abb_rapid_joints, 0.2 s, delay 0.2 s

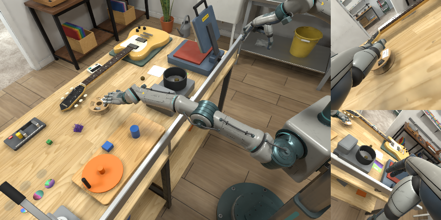R joints 148 28 86 85 81 108 -171, 433 0 1278, 0 0 -100, 94 33 0, 93, tips 15 -10 122, 24 103 119, 6 105 123, -8 32 79, -18 32 70. L joints 112 28 -6 33 10 -36 10, 744 541 931, 19 0 -98, -86 -49 -16, 26, tips 55 -103 75, 27 -140 92, 5 -150 97, -17 -142 92, -40 -120 81. Torso joints 726. Camera -66 728 1782, 58 -32 -75, -53 -85 -4
T_ROB_R: MoveAbsJ [148.4,27.8,86.4,85.4,81.2,107.9,-171.1], vmax, fine, tool0;
T_ROB_R: g_MoveTo 93.1;
T_ROB_R: Set_thumb [15.0,-9.9,122.0];
T_ROB_R: Set_index [23.9,103.2,119.1];
T_ROB_R: Set_middle [5.9,104.9,122.9];
T_ROB_R: Set_ring [-8.5,31.5,78.6];
T_ROB_R: Set_little [-18.4,32.5,70.5];
T_ROB_L: MoveAbsJ [112.5,28.0,-6.5,32.7,9.8,-35.8,10.0], vmax, fine, tool0;
T_ROB_L: g_MoveTo 26.4;
T_ROB_L: Set_thumb [55.4,-103.5,74.8];
T_ROB_L: Set_index [27.2,-140.3,92.1];
T_ROB_L: Set_middle [4.7,-149.6,97.3];
T_ROB_L: Set_ring [-17.5,-142.3,91.9];
T_ROB_L: Set_little [-39.5,-120.0,81.2];
Set_torso [725.6];

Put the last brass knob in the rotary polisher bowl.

T_ROB_R: MoveAbsJ [148.4,27.8,86.3,85.2,81.2,108.1,-171.3], vmax, fine, tool0;
T_ROB_R: Set_thumb [14.8,-9.7,122.0];
T_ROB_R: Set_index [23.9,103.3,119.1];
T_ROB_R: Set_middle [5.4,104.9,122.9];
T_ROB_R: Set_ring [-8.6,31.3,78.6];
T_ROB_R: Set_little [-18.0,32.5,70.5];
T_ROB_L: MoveAbsJ [109.7,30.8,-0.8,32.9,1.0,-29.6,9.4], vmax, fine, tool0;
T_ROB_L: g_MoveTo 26.0;
T_ROB_L: Set_middle [4.7,-149.1,97.1];
T_ROB_L: Set_ring [-17.5,-142.6,91.9];
T_ROB_L: Set_little [-39.6,-119.3,81.7];
Set_torso [724.4];
